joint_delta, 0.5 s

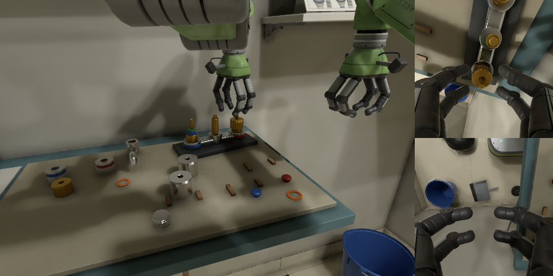R joints 13 -37 90 59 120 147 18, 424 -278 138, 0 0 -100, 0 100 0, 26, tips 19 -21 131, 18 21 131, -18 21 130, -18 -21 130. L joints -24 42 25 34 44 -125 -89, 618 -46 122, 0 0 -100, 92 38 0, 41, tips 19 28 146, 18 -29 147, -18 -30 146, -18 28 147. Torso joints 788. Base. Camera -35 187 336, 89 -21 -41, -24 -97 -3

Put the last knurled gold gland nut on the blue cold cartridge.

Rt500499500i500501500m500500500r500500500 L585273746565605346705501t499501500i500500500m500500500r500500500 B500500500
